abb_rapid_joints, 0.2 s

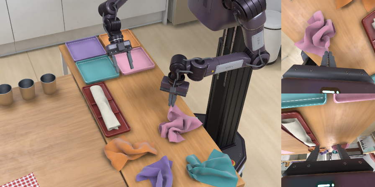R joints 24 48 -42 95 -64 3 20, 423 -111 117, 0 71 -70, -100 1 0, 60. L joints -26 -3 -2 123 -34 -95 -98, 319 159 92, 6 -2 -100, 73 -68 6, 2. Torso joints 791. Base. Camera 1023 1300 1339, -33 -67 -67, -91 42 3
T_ROB_R: MoveAbsJ [23.6,48.0,-42.1,94.7,-63.8,3.4,20.2], vmax, fine, tool0;
T_ROB_R: g_MoveTo 59.6;
T_ROB_L: MoveAbsJ [-25.7,-3.1,-2.2,123.1,-33.9,-94.8,-98.4], vmax, fine, tool0;
T_ROB_L: g_MoveTo 1.9;
Set_torso [791.1];
Set_base [0.0,0.0,0.0];

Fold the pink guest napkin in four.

T_ROB_L: MoveAbsJ [-25.6,-1.9,-3.6,124.9,-33.1,-94.7,-95.6], vmax, fine, tool0;
T_ROB_L: g_MoveTo 2.9;
Set_base [-0.1,-0.1,0.0];
